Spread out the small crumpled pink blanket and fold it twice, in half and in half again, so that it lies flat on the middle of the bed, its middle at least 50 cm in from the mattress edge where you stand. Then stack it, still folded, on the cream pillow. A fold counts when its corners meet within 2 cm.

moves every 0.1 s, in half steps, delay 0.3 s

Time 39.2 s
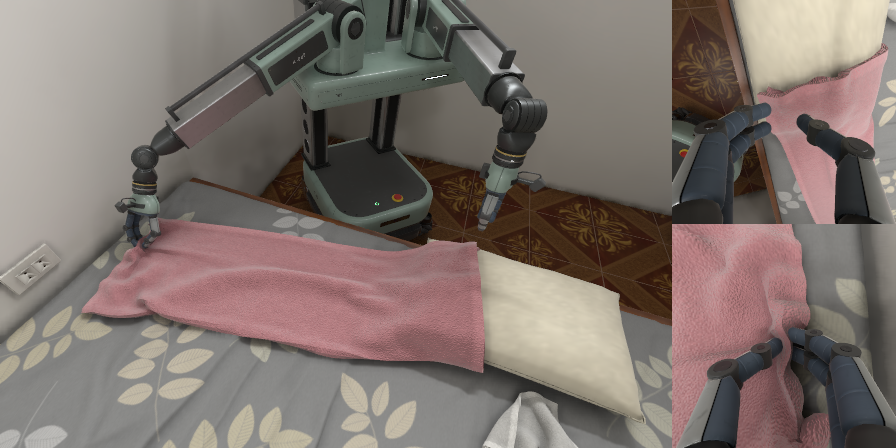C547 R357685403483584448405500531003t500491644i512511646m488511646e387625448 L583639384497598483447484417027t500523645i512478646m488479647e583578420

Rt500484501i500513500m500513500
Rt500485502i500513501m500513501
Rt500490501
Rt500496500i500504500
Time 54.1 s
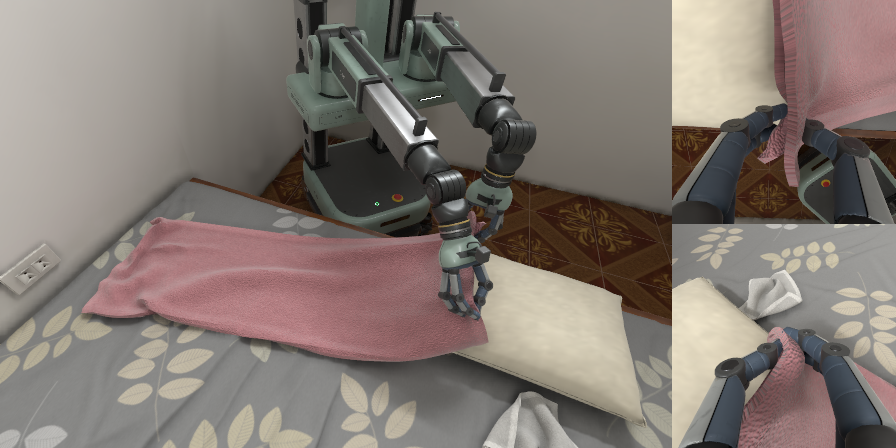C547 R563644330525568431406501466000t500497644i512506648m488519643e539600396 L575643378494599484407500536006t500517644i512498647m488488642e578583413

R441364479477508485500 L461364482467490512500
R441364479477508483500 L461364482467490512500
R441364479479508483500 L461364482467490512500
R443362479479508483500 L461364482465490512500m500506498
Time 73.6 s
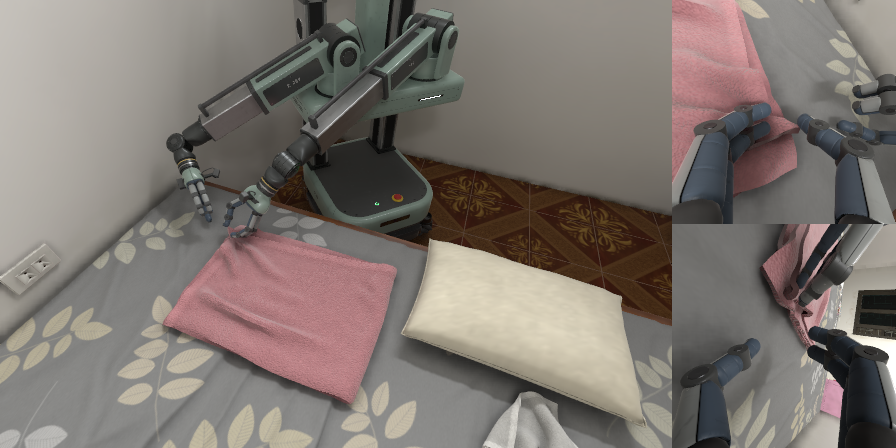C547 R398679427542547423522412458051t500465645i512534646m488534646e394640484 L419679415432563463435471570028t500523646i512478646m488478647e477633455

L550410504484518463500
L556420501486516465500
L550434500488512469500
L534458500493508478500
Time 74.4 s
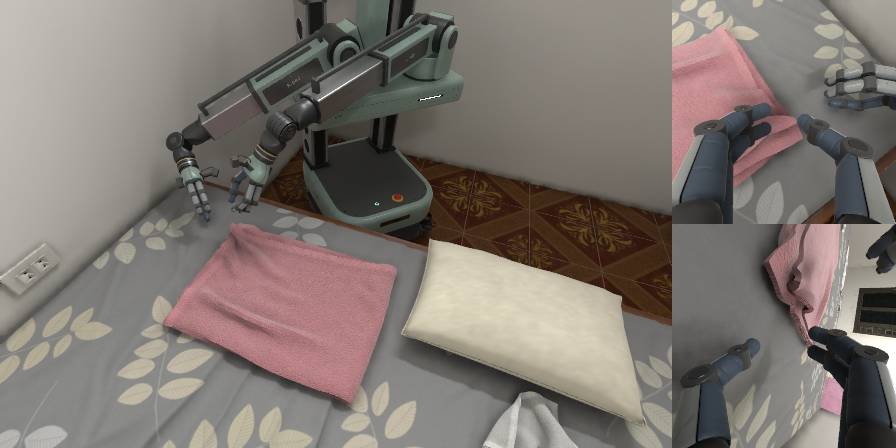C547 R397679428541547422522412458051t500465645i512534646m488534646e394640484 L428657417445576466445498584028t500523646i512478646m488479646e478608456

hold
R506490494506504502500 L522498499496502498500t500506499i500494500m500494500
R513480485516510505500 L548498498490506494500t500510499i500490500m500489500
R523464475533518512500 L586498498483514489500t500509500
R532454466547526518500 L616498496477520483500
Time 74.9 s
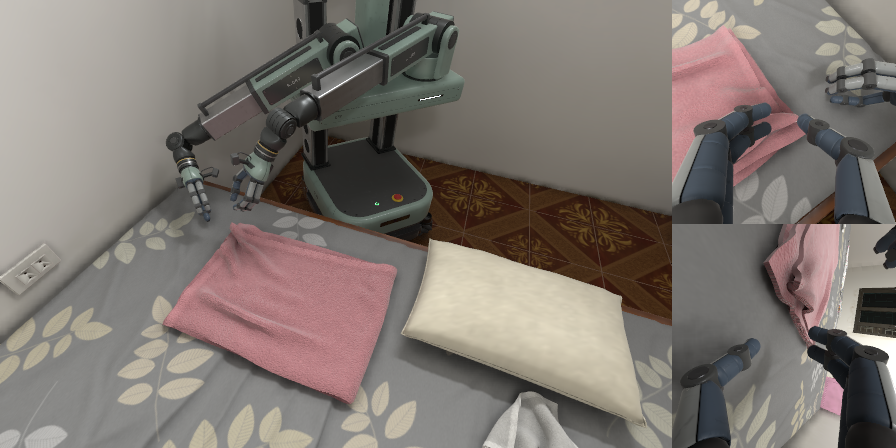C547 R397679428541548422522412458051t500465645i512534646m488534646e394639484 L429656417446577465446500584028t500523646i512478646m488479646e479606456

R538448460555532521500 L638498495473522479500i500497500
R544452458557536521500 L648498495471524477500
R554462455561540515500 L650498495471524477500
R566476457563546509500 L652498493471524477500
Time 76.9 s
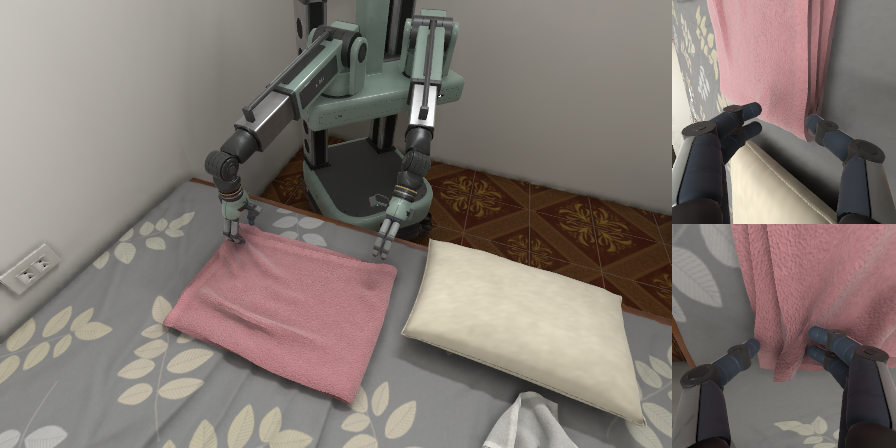C547 R430682415503600506462507408052t500465645i512534646m488534646e441616432 L528674387466570437528571564048t500533646i512468646m488468646e554624449

R518476547494500502500
R512460547486500505500
R502440548478500509500 L500498500
R494426548474500509500
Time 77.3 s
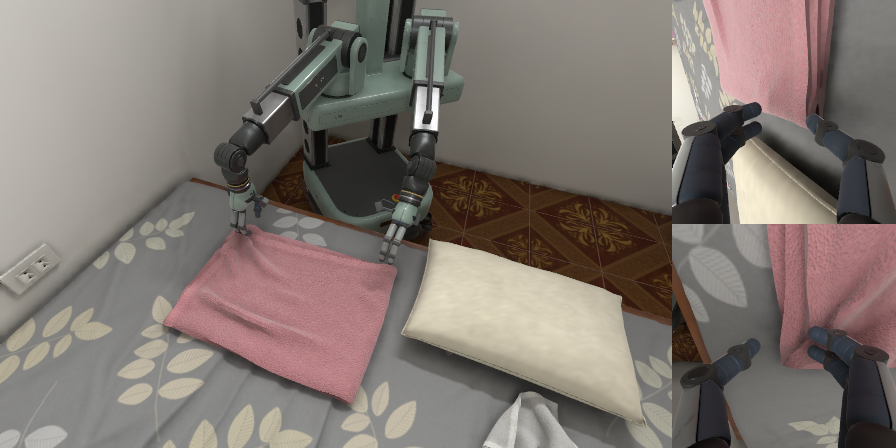C547 R434681423503600506462507408052t500465645i512534646m488534646e446614442 L532675385468569436531572562048t500533646i512468646m488468646e556626448

R490430541480500503500
R489442531490498498500
R493464516498498496500
hold
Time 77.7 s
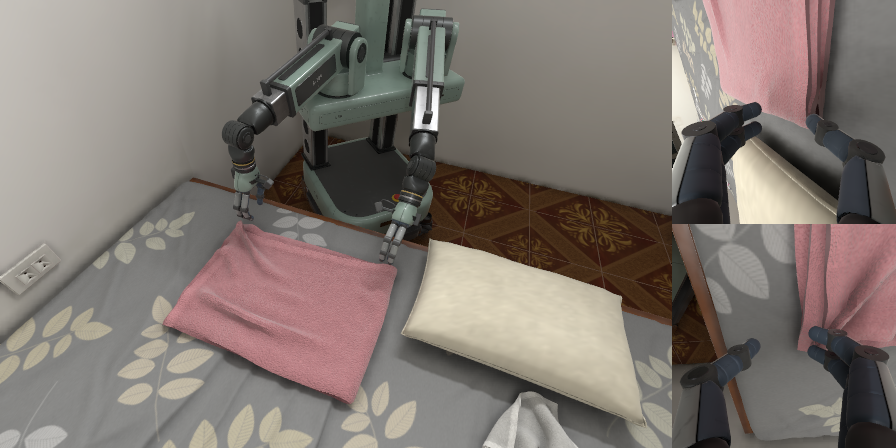C547 R434671431498600494462493408052t500465645i512534646m488534646e449605457 L532675385468569436531572562048t500533646i512468646m488468646e556626448

hold
hold
hold
hold
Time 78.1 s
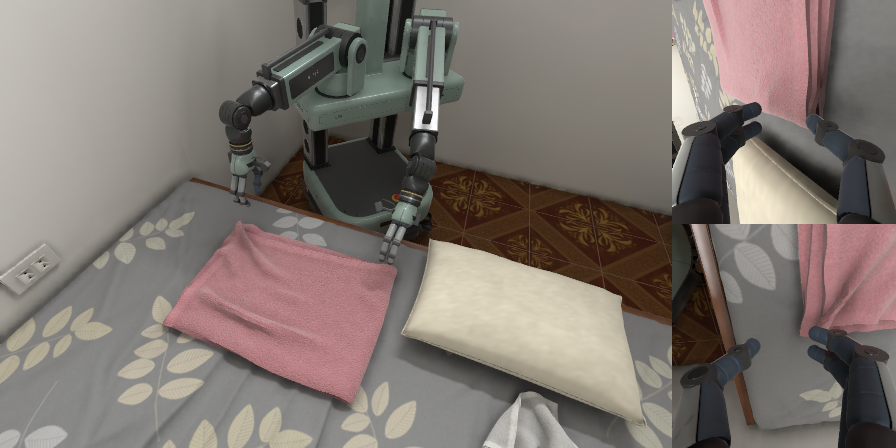C547 R433665434500600491463492407052t500465645i512534646m488534646e448601459 L532675385468569436531572562048t500533646i512468646m488468646e556626448

R501502488500504500500t500505500i500495500m500495500 L500502500
R499508472502508500500 L500508500
R497518448504514500500t500505500m500495500 L500514500
R497524428506518500500t500505500i500495500m500495500 L500520500
R496528414508522500500t500504500i500495500m500495500 L502522500
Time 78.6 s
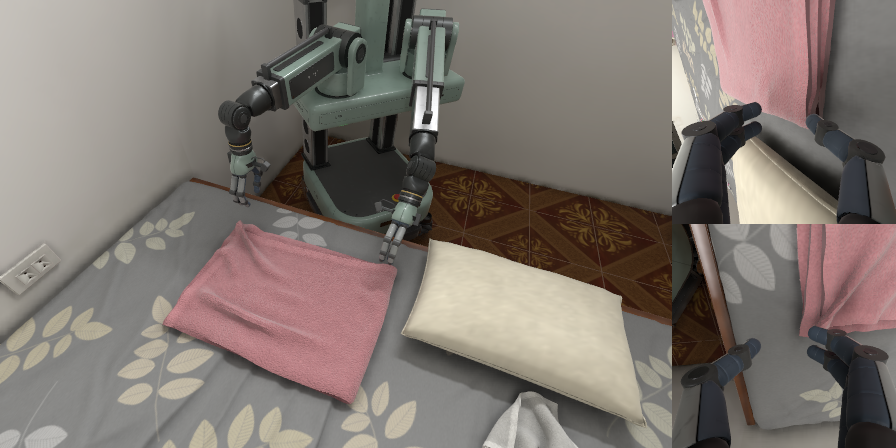C547 R433665433500600491462492408048t500467645i512533646m488532647e448602459 L531675385468569436531572562048t500533646i512468646m488468646e556626448

R496530408508524498500i500498500m500498500 L502524500
R496532410508524498500t500510497i500492498m500492498 L502524500
R496534416508524500500t500504499i500498499m500497499 L500524500
R497536432506518500500t500509498i500493499m500493499 L500522500
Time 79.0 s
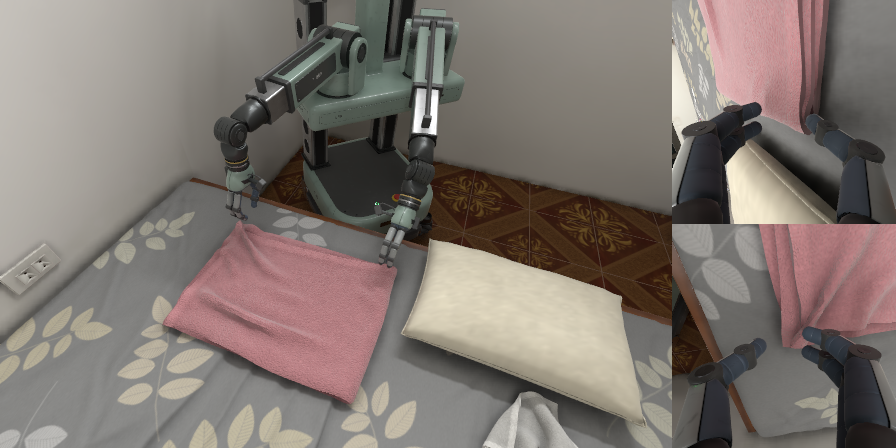C547 R432670421500600495452496412037t500473645i512527646m488526647e446605447 L531679385468569436531572562048t500533646i512468646m488468646e555628447

R498540450502512500500t500496501i500502501m500503501 L500520500
R501542472500506500500m500503501 L502518500
R501542488t500494502 L502516502
R502534498 L502514500
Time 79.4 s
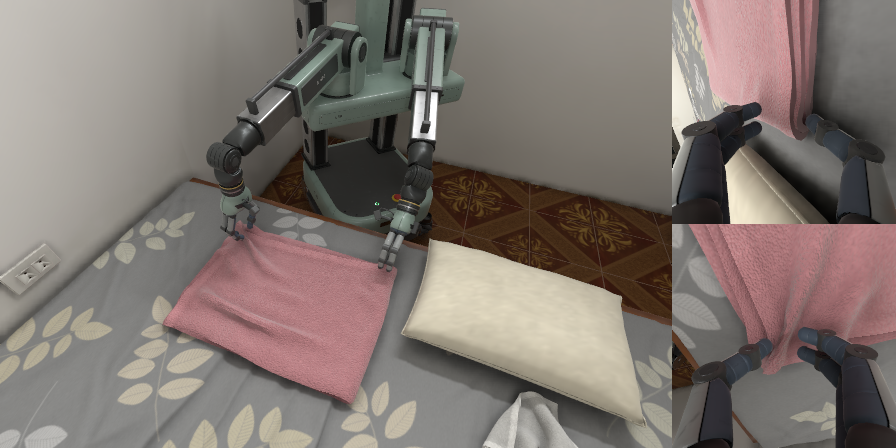C547 R431676407500600500441500419025t500480644i512522645m488521645e443610430 L531683384468569436531572562048t500533646i512468646m488468646e555632447

R500524500 L500512500t500505501
R500512500 Lt500507501
R500504500t500497500i500503500m500503500 L498508496t500509502
R502500502 L493508488500502500500t500511502
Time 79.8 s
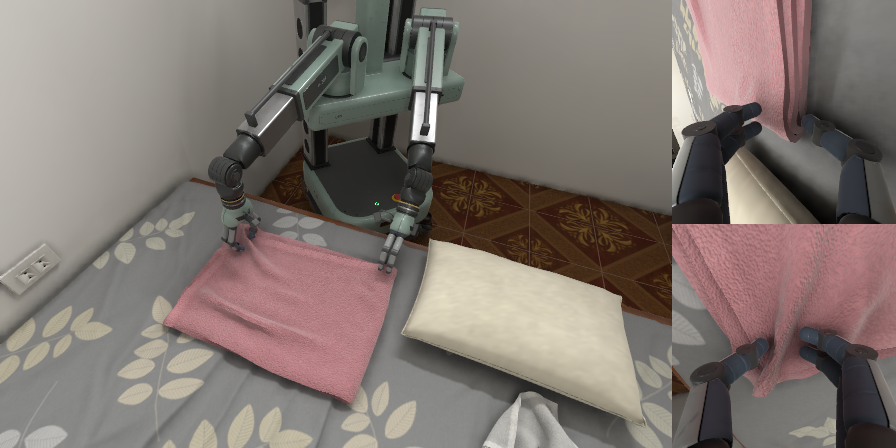C547 R431683405500600500440500420033t500474646i512525646m488525646e443616426 L532685385468569436531572562042t500527644i512468646m488468646e556634447

R504498504t500495499i500505500m500505500 L489508479t500512502
R504498506t500495499 L487508473t500514502
R504500506t500493500i500505500m500505500 L484508469t500514503
R504500506t500493500 L482508469t500515503
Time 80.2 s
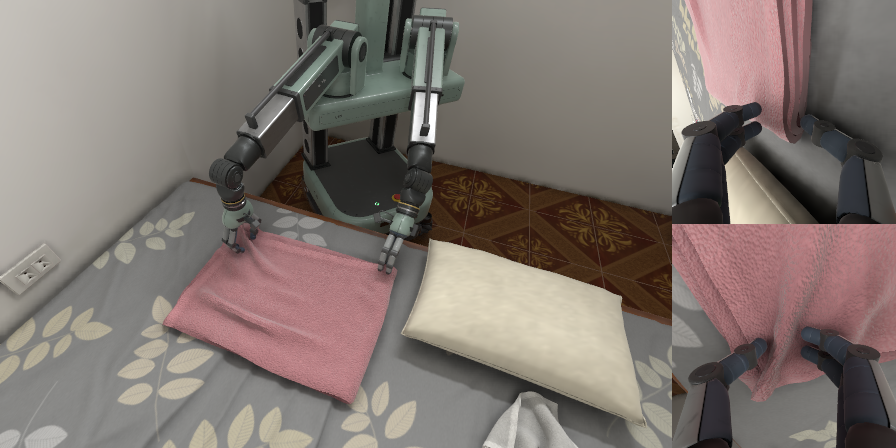C547 R431684405500600500440500420037t500472646i512527646m488527646e443618426 L531685384468569436531572562042t500527644i512468646m488468646e555634447

R506500506t500492500i500505500m500506500 L482510469t500504503i500505500m500504500
Rt500493500 L487512477t500499502
R506498504i500503500 Lt500498501
R504498504t500500501 L496510492t500498501i500505500m500504500
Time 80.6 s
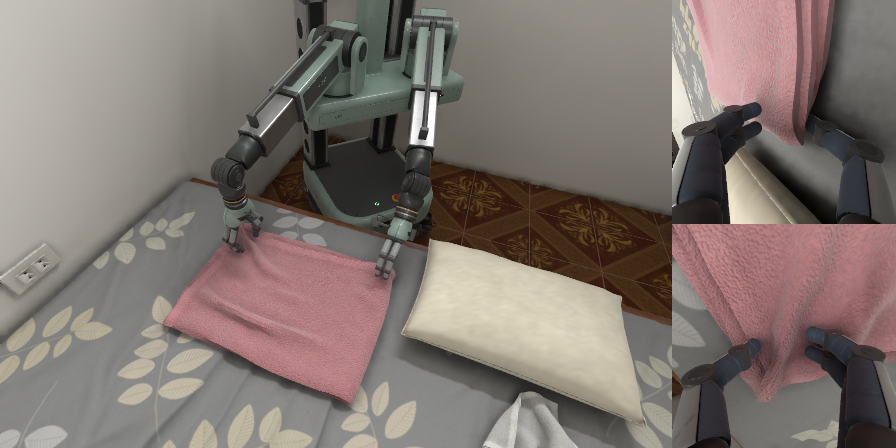C547 R432684406500600500440500420051t500464645i512532646m488532646e444618428 L529685379468570436532572562043t500529644i512469646m488468646e553634441

R504496504t500503500 L498508498t500498501i500505500m500504500
R504484504496494502500t500503500i500498500m500498500 L500510500
R508466510490488504500t500506500i500495500m500495500 Lt500499501i500505500m500504500
R526448531482480509500t500507499i500493499m500493499 L500508500t500499501i500505500m500504500
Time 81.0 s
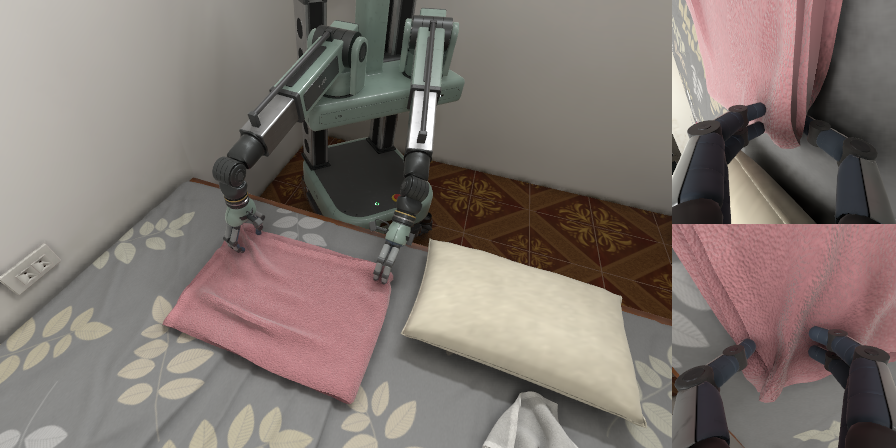C547 R433684407500600500440500420056t500461645i512535646m488535646e444618429 L528686377467570436531572562030t500521644i512475646m488473646e552635439

R543438552477476511500t500500501i500502500m500502500 L500508500t500499502i500505500
R553438562475472513500t500497500 L500510500t500499502i500505500m500504500
R553444560477472513500 L500510500t500499502i500505500m500504500
R544458544490476508500t500498500 L500510500t500498501i500506499m500504500
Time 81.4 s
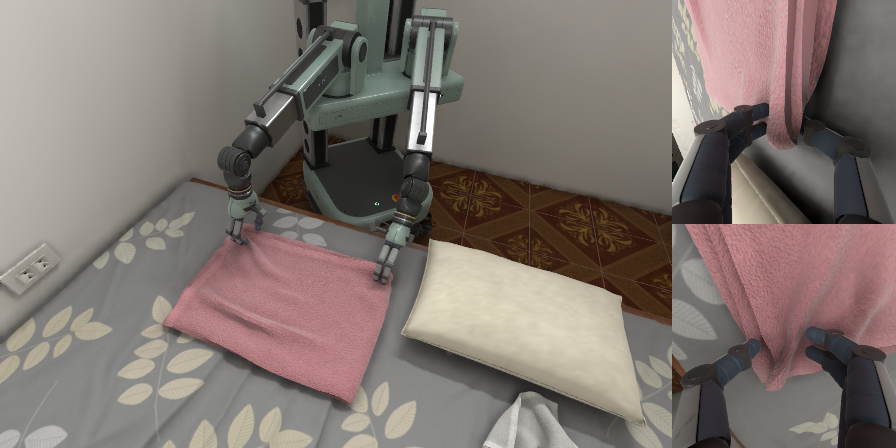C547 R436677411497600491448491415046t500467645i512530646m488530646e450612438 L528687377467569436532572562021t500516644i512479647m488476646e552636439

R534472530502482502500 L500510500t500498501i500506499m500505500
R519486517508490498500 Lt500503501i500507499m500505500
L498508498m500506500
L498508498i500502499m500507499
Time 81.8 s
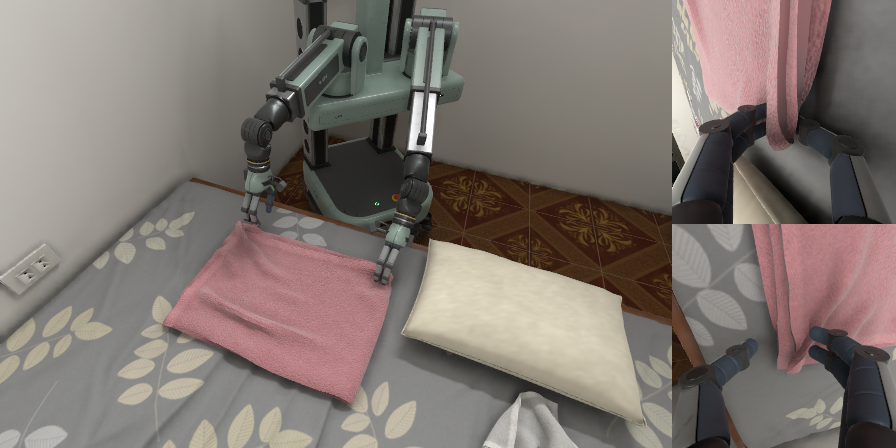C547 R444669419493598482462481410055t500463645i512535646m488535646e459605452 L528688378467569436531572562014t500511644i512481647m488478647e553637440

Lm500507499
Lm500507499
Li500503499m500503499
Lt500494498i500511496m500510496
Lt500484493i500519493m500518493
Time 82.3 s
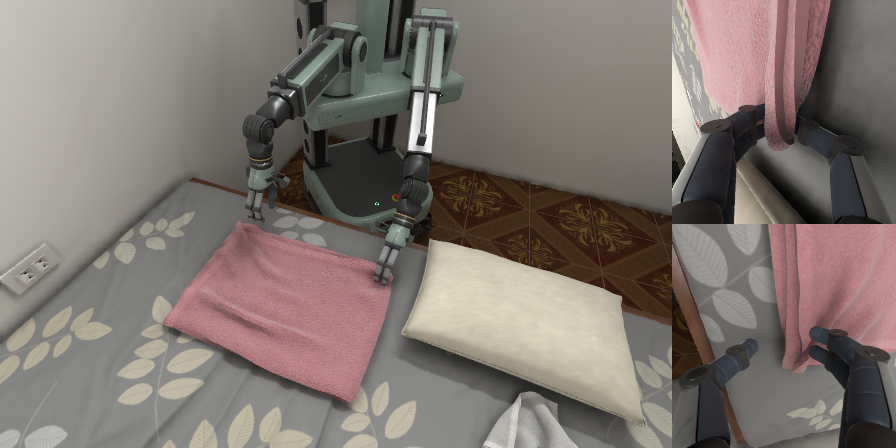C547 R445669421495599484463483408055t500463646i512535646m488535646e459605452 L528688377467569436531572562013t500511643i512481647m488481648e553637440

Lt500478488i500524490m500524490
hold
Li500522490
hold
L502500500
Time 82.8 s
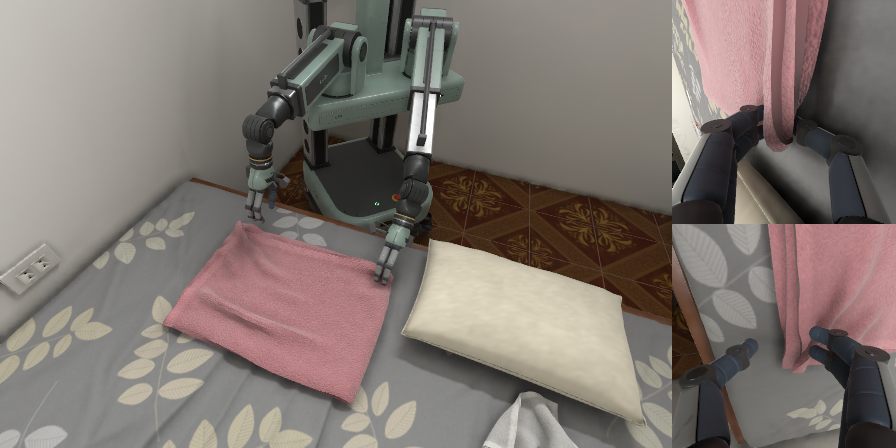C547 R445669421495599484463483409055t500463646i512535646m488535646e459605452 L528689377467569436531572562007t500508643i512484646m488484646e552638440

L510492502
L516482501
L522474501
L524472501
L522474503
L516480501
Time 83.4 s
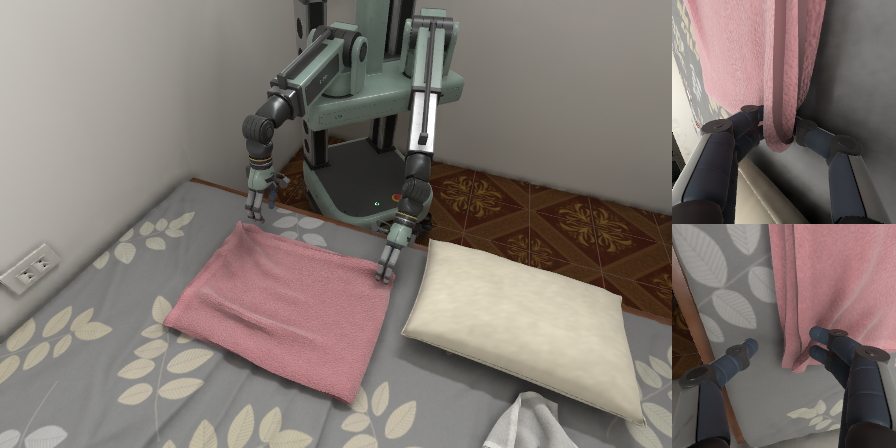C547 R445669420495599484463484409055t500463646i512535646m488535646e459605452 L530687378467569436531572562007t500509643i512485646m488484646e554636440

L510486502
hold
hold
hold
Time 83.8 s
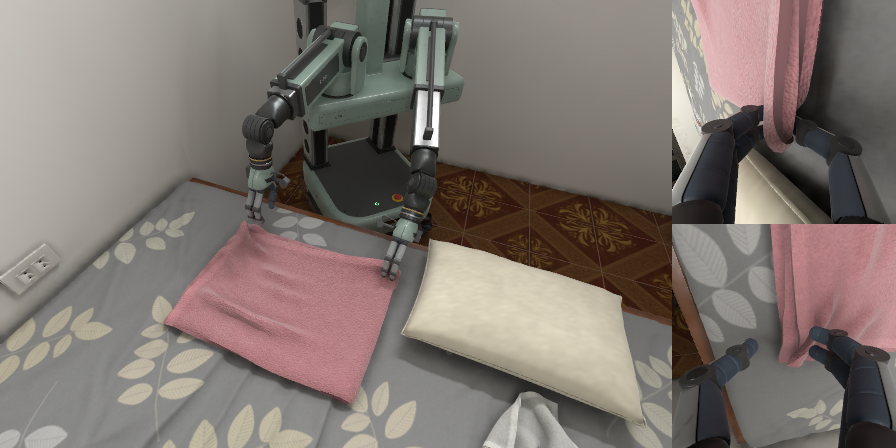C547 R445669420495599484463484409055t500463646i512535646m488535646e459605452 L533684378467569436531572562007t500509643i512485646m488484646e556633440

R486498505496492500500
R471496511492480498500
R445496523482460493500
R423496532469442489500
R410496538448430493500
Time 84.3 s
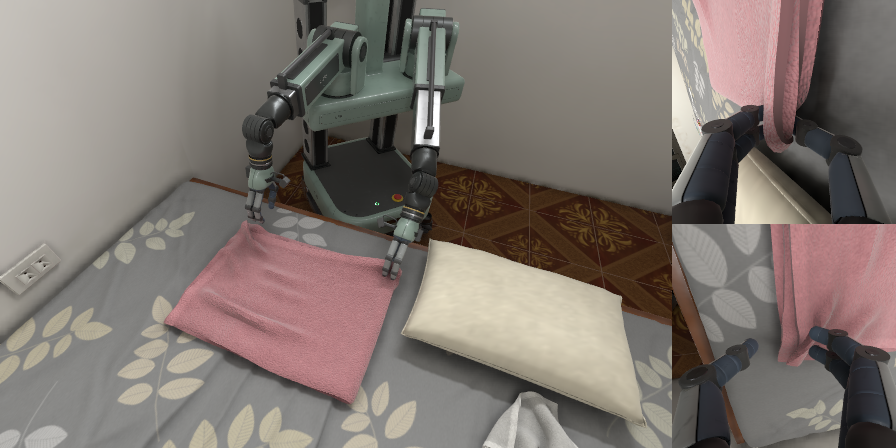C547 R444669421495598483465483408055t500463646i512535646m488535646e457605454 L533683378467569436531572562007t500509643i512485646m488484646e557633440

R404498541430426499500
R408506538415434516500
R413516530407446528500
R423532520407458532500
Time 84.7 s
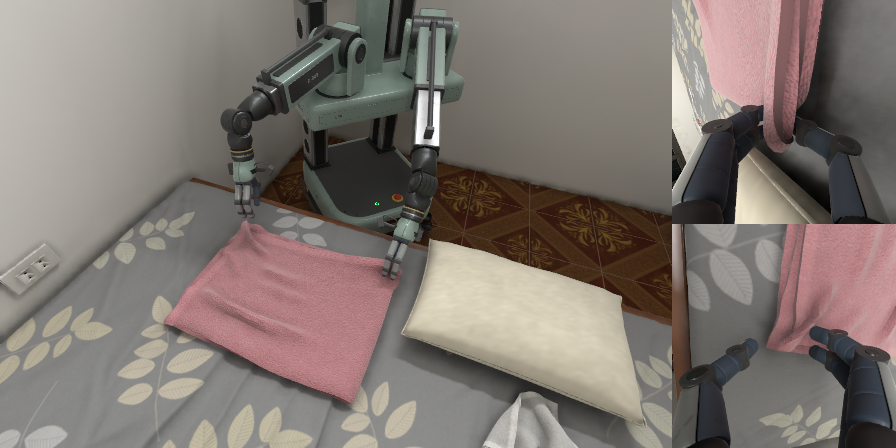C547 R433668425507594468491469405055t500463646i512535646m488535646e445606463 L533683378467569436531572562007t500509643i512485646m488484646e557633440

R430544509413462530500
R436548501421460524500
R444546499431458517500
R460532498453468512500
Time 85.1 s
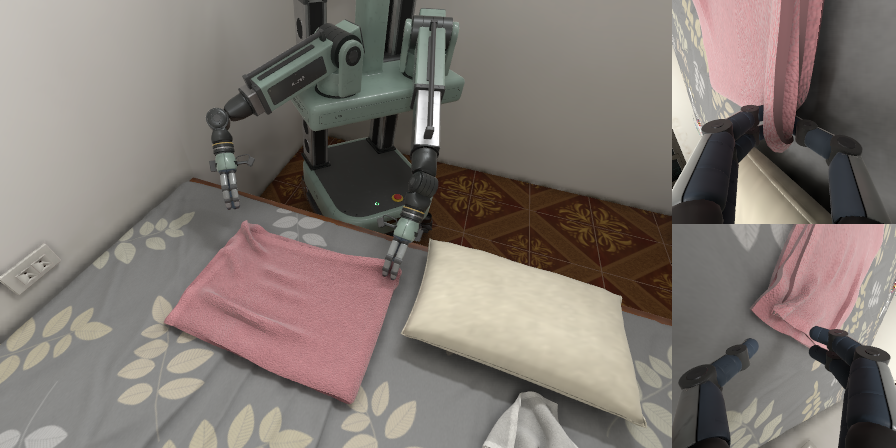C547 R417672429518564425529424442055t500463646i512535646m488535646e425626488 L533683378467569436531572562007t500509643i512485646m488484646e557633440

R478518499474482505500
hold
hold
R500498500
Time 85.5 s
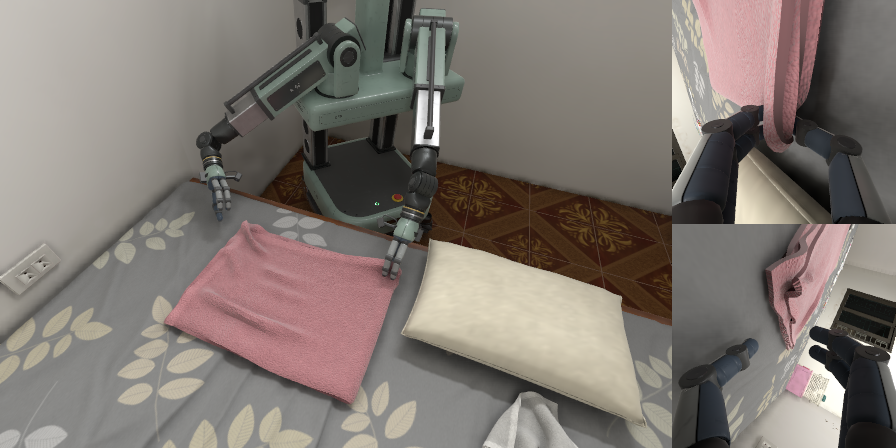C547 R409679429531536412545413480055t500463646i512535646m488535646e410645491 L533683378467569436531572562007t500509643i512485646m488484646e557633440

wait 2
L500492498t500482490i500519492m500519492
R502498500 L498486496t500494497i500509496m500509496
L496478496t500509502i500498500m500498500
L496476496t500514503i500494500m500494500
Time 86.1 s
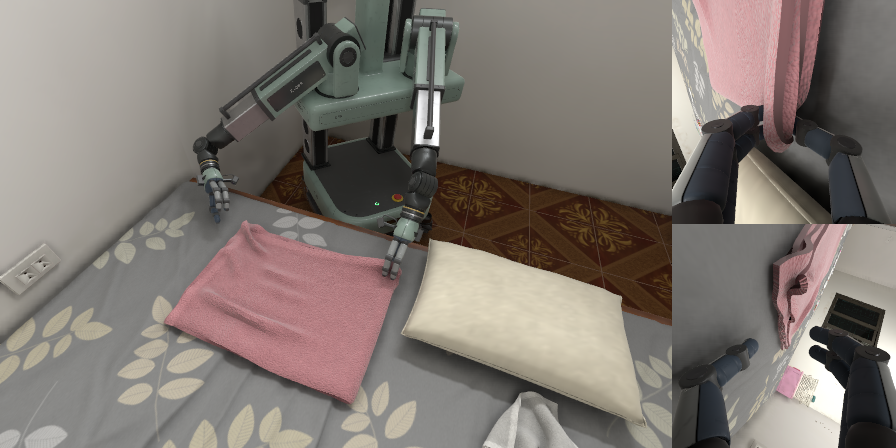C547 R408679429532534412546413483055t500463646i512535646m488535646e409646491 L533683378467569436531572562007t500509643i512485646m488484646e557633440

L498478498t500514502i500493500m500494500
L500482500t500511501m500495500
L500486502t500504500i500498500m500498500
L502492504t500499500
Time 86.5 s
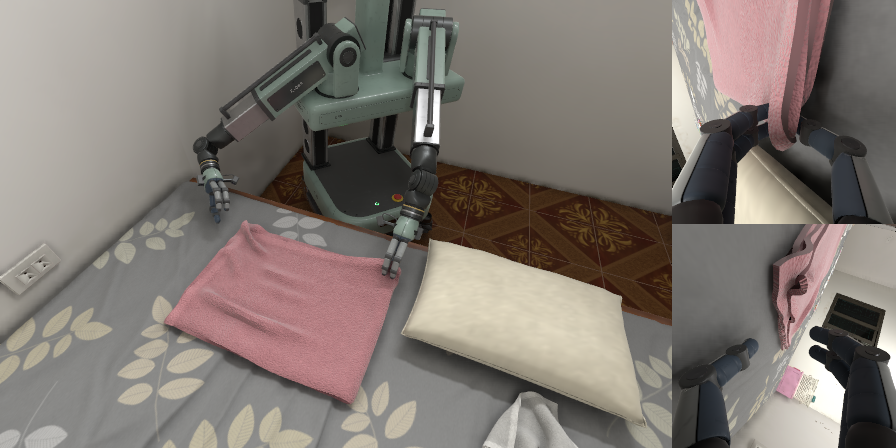C547 R408679429532534412546413483055t500463646i512535646m488535646e409646491 L532680377467569436531572562020t500519645i512481646m488481646e556630440

Lm500501500
hold
hold
L500498500t500499500
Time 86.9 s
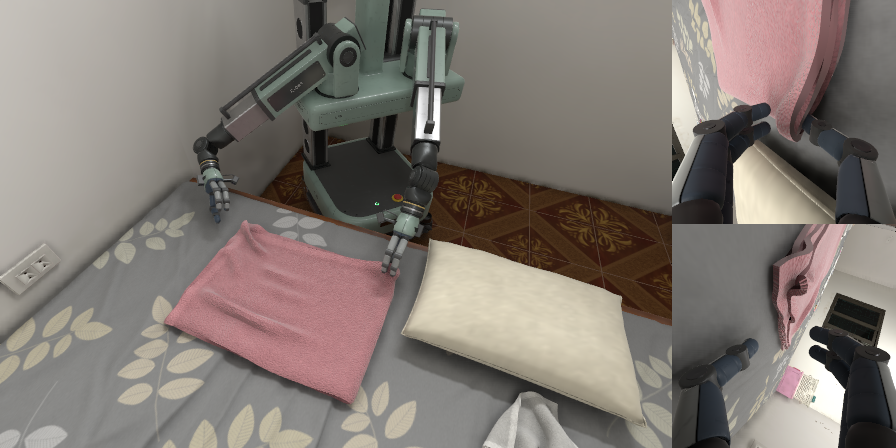C547 R408679429532534412546413483055t500463646i512535646m488535646e409646491 L532678378467569436532572562030t500525645i512478646m488478647e556628440

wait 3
L500500496
L500502494t500495500i500504500m500505500
L500506494
L500508494t500495500i500504500
L500508496t500495500i500504500m500505500
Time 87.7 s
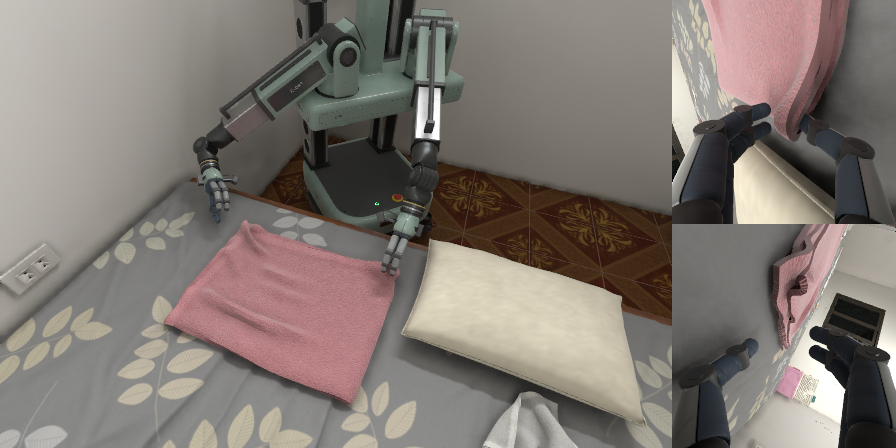C547 R408679429532534412546413483055t500463646i512535646m488535646e409646491 L532678378467569436531572562027t500523645i512478646m488479646e556628440

L500506500t500495500i500504500m500505500
L502504502t500495500i500504500m500505500
L502504504t500495500i500504500m500505500
L504504504t500495500i500505500m500505500
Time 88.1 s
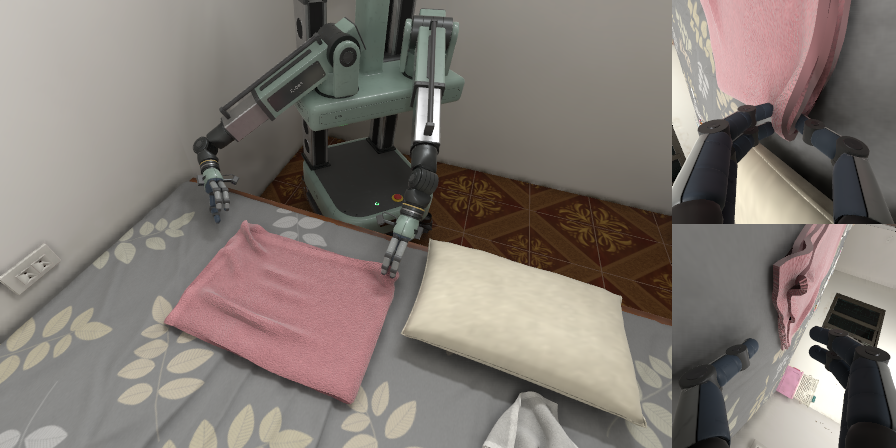C547 R408679429532534412546413483055t500463646i512535646m488535646e409646491 L532679377467569436531572562018t500517645i512482646m488483647e556630439

Lt500495500i500505500m500505500
L502502502t500494500i500505500m500506500
Lt500494500i500506500m500506500
Lt500497499i500507499m500508499
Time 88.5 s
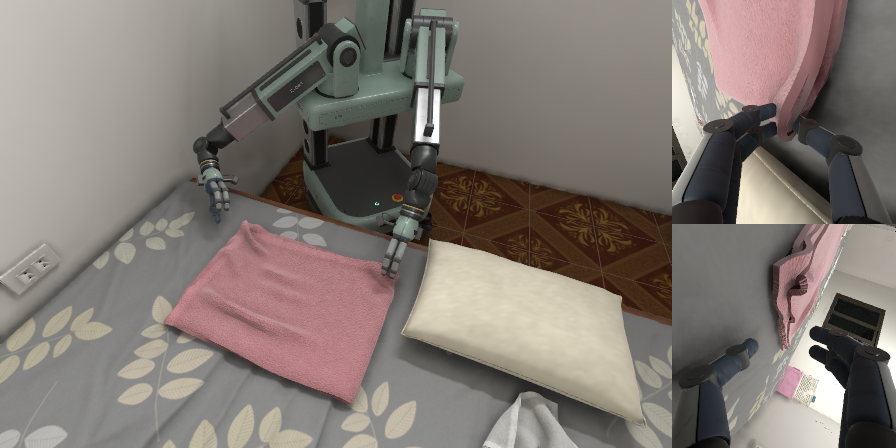C547 R408679429532534412546413483055t500463646i512535646m488535646e409646491 L532680377467569436531572562008t500512646i512486647m488488647e556630440

Lt500498499i500508499m500509499
Lt500498498i500509498m500510498
Li500509498
Li500509498m500506497
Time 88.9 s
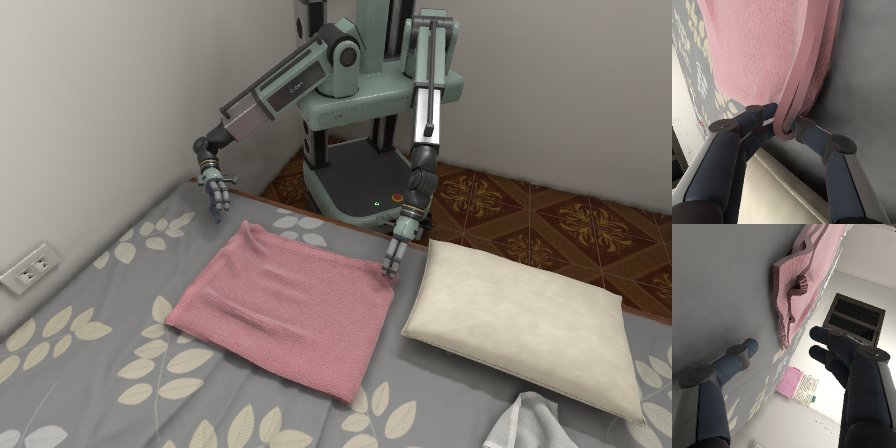C547 R408679429532534412546413483055t500463646i512535646m488535646e409646491 L532681377467569436531572562005t500512647i512488648m488491649e556631440

Li500506498
Lt500484493i500511495m500513494
Lt500474487i500519490m500521489
L504502498t500467481i500525486m500527485
L510506496
L516512491
L521516487
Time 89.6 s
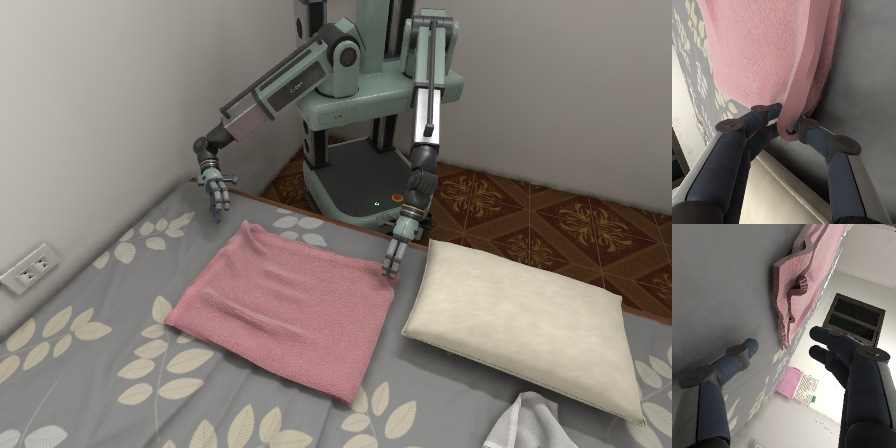C547 R408679429532534412546413483055t500463646i512535646m488535646e409646491 L532681377467569436531572562002t500513647i512493648m488495648e556631440

L519516487
L516512491
L510508496
hold
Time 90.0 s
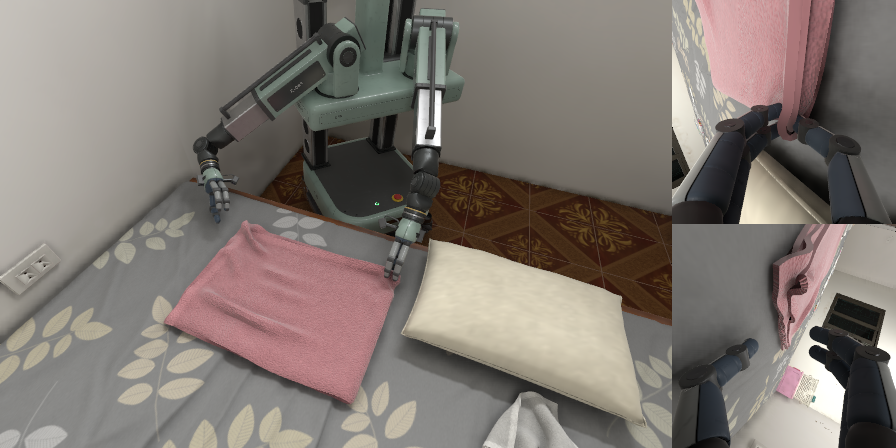C547 R408679429532534412546413483055t500463646i512535646m488535646e409646491 L535683376467569436532572562002t500513647i512493648m488495648e558633438

hold
hold
R512490505504500500500t500494500i500506500m500506500 L498488498
R527480515510498498500t500483500i500518500m500518500 L496474496498502500500
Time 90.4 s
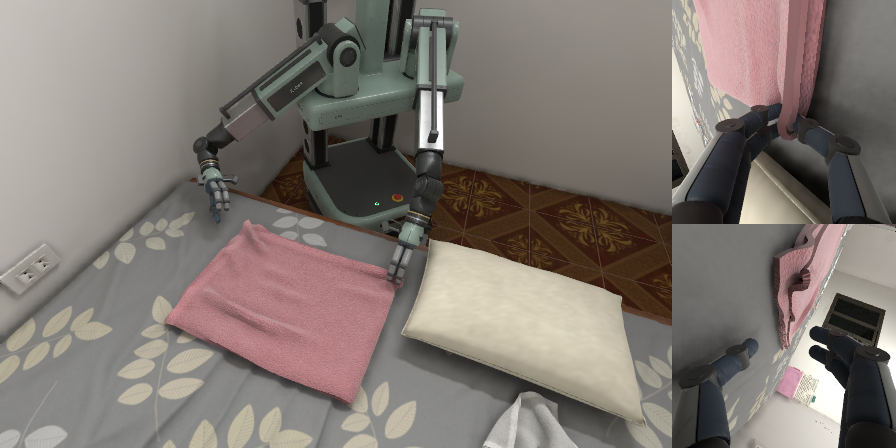C547 R408679429532534412546413483055t500463646i512535646m488535646e409646491 L536684375467569436531572562002t500513647i512493648m488496648e559634438

R549464526518496491500 L490452496494504502500
R570452533525496489500 L486434495490506504500
R584452530527494487500i500505500m500505500 L482424495490508506500
R593460522525494487500 L480422495490510506500
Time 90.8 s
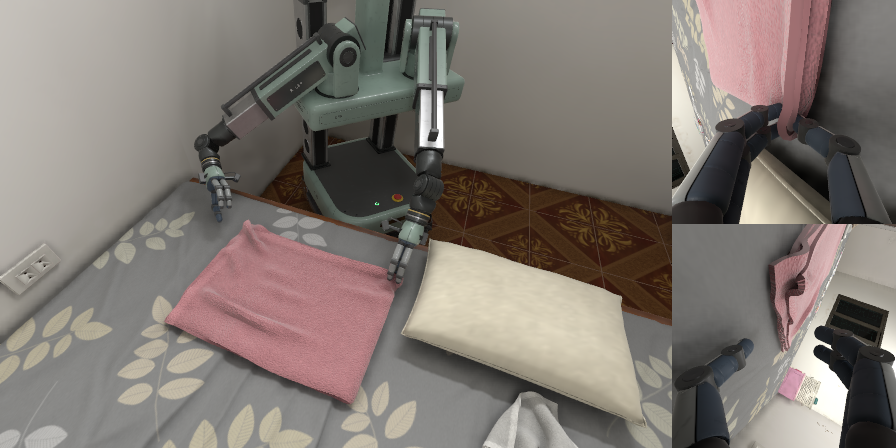C547 R411678430533537413545413480074t500454646i512544647m488545647e410644491 L535682375467569436532572561002t500513647i512493648m488496648e559633438

R598478501521492487500t500499500 L480428497492510506500
R605494483516490489500 L480432497492508504500
R607506471513488487500 L480438497492508504500
R609510467511484485500 L478438495492508504500
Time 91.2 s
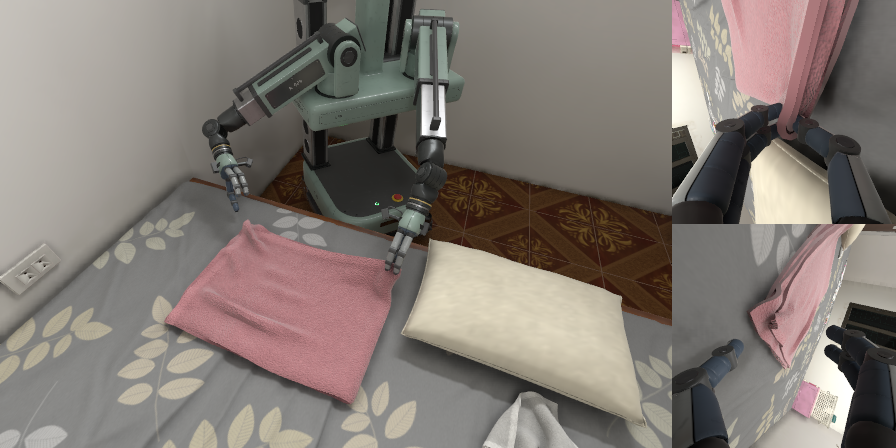C547 R427670435539548421538414467090t500446646i512553647m488553647e424630492 L532668374461564434532577555002t500513647i512493648m488496648e559623438

R609512467511482483500 L478438497492508504500
R607510467511480483500 L478438497492508506500
R601510469511482483500 L482442497494508506500
R589508472511484485500 L484450497494508504500
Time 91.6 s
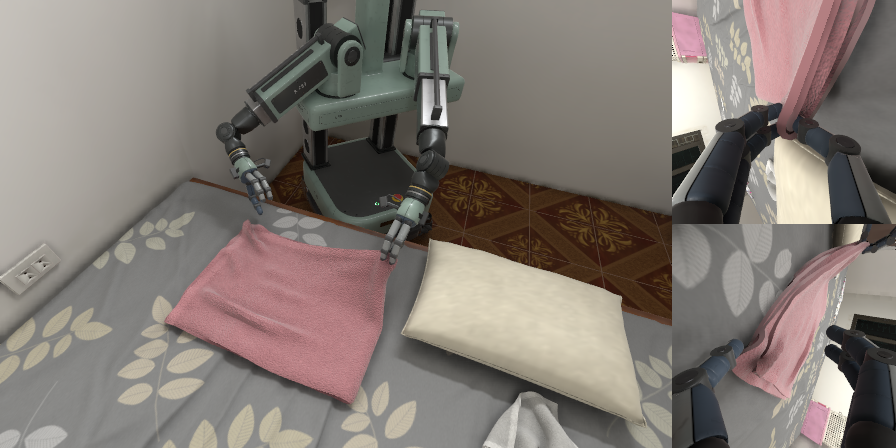C547 R443672430548550428535414464090t500446646i512553647m488553647e432630487 L528659373457560433533580551002t500513646i512493648m488496648e558618438

R563506481 L490462496
R537502488504494496500 L494478498
R518500495 L498488500
hold
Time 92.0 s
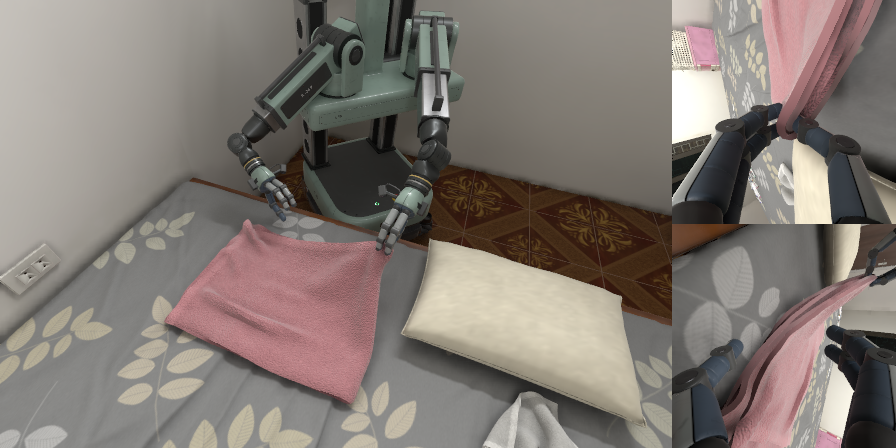C547 R461674425560549437531413461090t500446646i512553647m488553647e442632478 L524649373452557433533582546002t500513646i512493648m488496648e557611438

hold
hold
hold
R508500490506500500500t500494500i500506500m500505500
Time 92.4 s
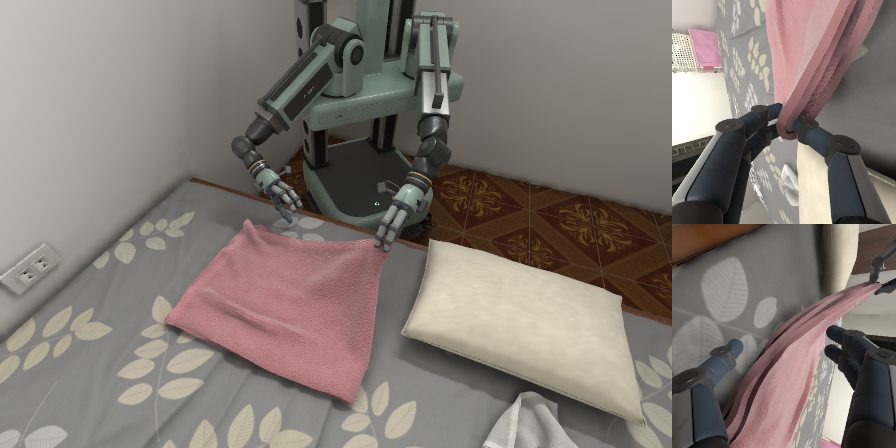C547 R464674424561549438530413461090t500446646i512553647m488553647e443632477 L524648373452556433533583546002t500513646i512493648m488496648e557610438

R515500475514502501500t500485500i500516500m500516500 L502498500
R528502455528506507500m500515500 L504496500
R539502438541510514500t500490500 L506496498
R549504428551520524500t500496500 L506496498
R552504421554530533500 L506498498
R556504423550540542500 L506498500
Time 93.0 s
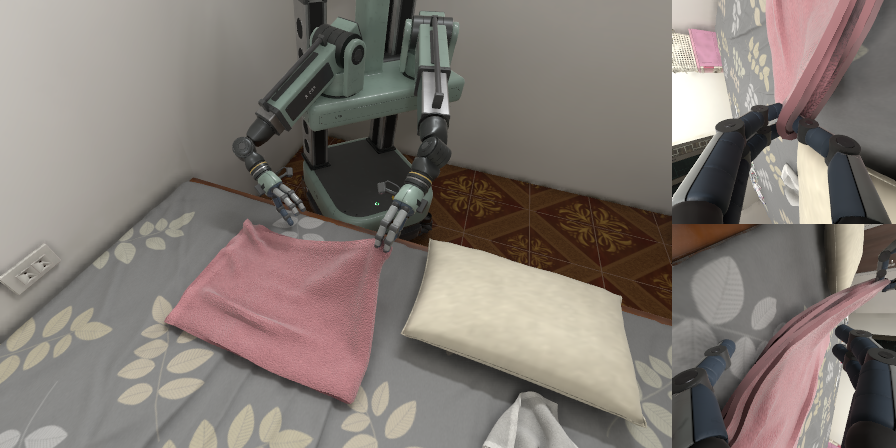C547 R466675421560555441531417454114t500434646i512565647m488565647e445630473 L524648373452556433533583546002t500513646i512493648m488496648e557610438

R560504425540544542500 L508498500
R565504433522544533500 L508496500
R567506441503540520500 L506496498
R570510451492536510500 L506496498
